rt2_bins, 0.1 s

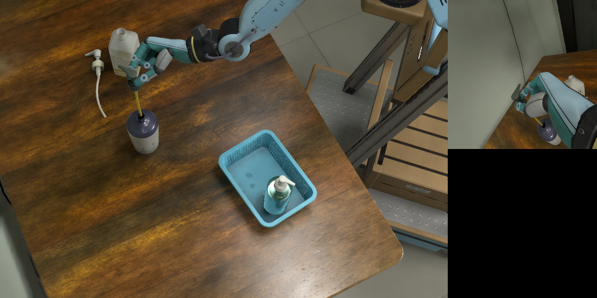R 732 489 342, 42 81 -42, 88 -47 -2, 0, tips 16 37 124, 16 57 125, 7 45 64, -10 42 57, -22 42 52. Camera 350 1121 1591, 10 -39 -91, -95 -32 3

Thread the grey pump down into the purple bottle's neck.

0 128 128 127 128 128 128 255 128 128 128 128 128 128 128 128 128 128 128 128 128 128 128
